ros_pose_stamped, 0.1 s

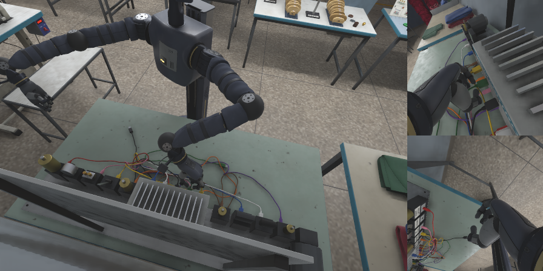R 656 -242 154, -24 91 -34, 9 -33 -94, 10, tips 18 29 107, 18 65 108, 6 43 74, -10 41 66, -22 40 59. L 485 491 98, 29 15 -95, 45 -89 0, 6, tips 17 -32 107, 18 -62 107, 6 -43 75, -10 -40 66, -21 -39 59. Base. Camera 684 677 862, -46 -34 -82, -65 76 5
right_pose: {position: {x: 0.6563, y: -0.2420, z: 0.1538}, orientation: {x: -0.812, y: -0.105, z: 0.072, w: 0.570}}
right_gripper: {position: 0.0105}
right_thumb: {thumb_x: 0.0177, thumb_y: 0.0286, thumb_z: 0.1067}
right_index: {index_x: 0.0179, index_y: 0.0650, index_z: 0.1079}
right_middle: {middle_x: 0.0060, middle_y: 0.0432, middle_z: 0.0742}
right_ring: {ring_x: -0.0101, ring_y: 0.0405, ring_z: 0.0658}
right_little: {little_x: -0.0217, little_y: 0.0396, little_z: 0.0594}
left_pose: {position: {x: 0.4854, y: 0.4911, z: 0.0982}, orientation: {x: -0.959, y: -0.230, z: -0.160, w: 0.038}}
left_gripper: {position: 0.0056}
left_thumb: {thumb_x: 0.0174, thumb_y: -0.0317, thumb_z: 0.1065}
left_index: {index_x: 0.0181, index_y: -0.0616, index_z: 0.1074}
left_middle: {middle_x: 0.0064, middle_y: -0.0432, middle_z: 0.0746}
left_ring: {ring_x: -0.0100, ring_y: -0.0401, ring_z: 0.0659}
left_little: {little_x: -0.0215, little_y: -0.0386, little_z: 0.0595}
base: {forward: 0.0000, left: 0.0000, turn_left: 0.000}

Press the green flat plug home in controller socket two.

right_thumb: {thumb_x: 0.0174, thumb_y: 0.0283, thumb_z: 0.1061}
right_index: {index_x: 0.0179, index_y: 0.0656, index_z: 0.1079}
right_middle: {middle_x: 0.0059, middle_y: 0.0435, middle_z: 0.0739}
right_ring: {ring_x: -0.0100, ring_y: 0.0405, ring_z: 0.0659}
right_little: {little_x: -0.0216, little_y: 0.0396, little_z: 0.0595}
left_pose: {position: {x: 0.4864, y: 0.4912, z: 0.0964}, orientation: {x: -0.959, y: -0.230, z: -0.160, w: 0.037}}
left_gripper: {position: 0.0058}
left_thumb: {thumb_x: 0.0174, thumb_y: -0.0314, thumb_z: 0.1065}
left_index: {index_x: 0.0180, index_y: -0.0617, index_z: 0.1075}
left_middle: {middle_x: 0.0063, middle_y: -0.0432, middle_z: 0.0747}
left_ring: {ring_x: -0.0101, ring_y: -0.0409, ring_z: 0.0658}
left_little: {little_x: -0.0213, little_y: -0.0385, little_z: 0.0595}
